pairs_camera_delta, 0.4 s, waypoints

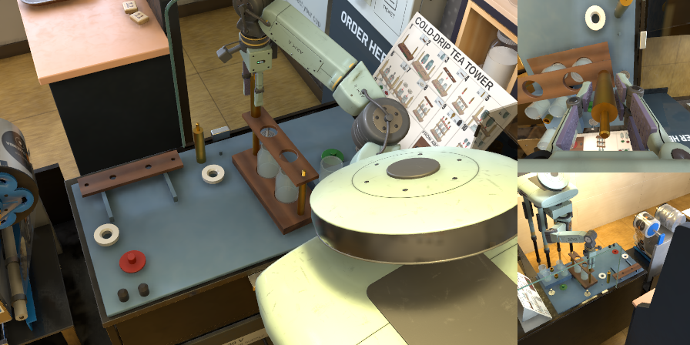R -7 -187 1344, 0 67 74, -29 -71 64, 34. Base. Camera 1111, 0 -67 -74

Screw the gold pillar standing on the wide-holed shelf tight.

position x=+0 y=+0 z=+0 rotation rx=+0.0 ry=+0.1 rz=+0.1 grip=-23 | base forward=+0 left=+0 turn_left=+0.0
